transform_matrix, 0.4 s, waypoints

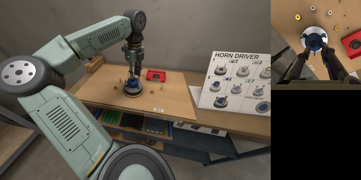R 667 12 137, 0 0 -100, 74 -67 0, 34. Base. Camera 237 1 438, 71 1 -70, 2 -100 0
matrix: 0.670 0.742 0.002 0.667 0.742 -0.670 -0.001 0.012 0.000 0.003 -1.000 0.137; gripper: 0.034
base: 0.000 0.000 0.000

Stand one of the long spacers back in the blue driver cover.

matrix: 0.857 0.515 0.002 0.666 0.515 -0.857 0.000 -0.118 0.001 0.001 -1.000 0.132; gripper: 0.028
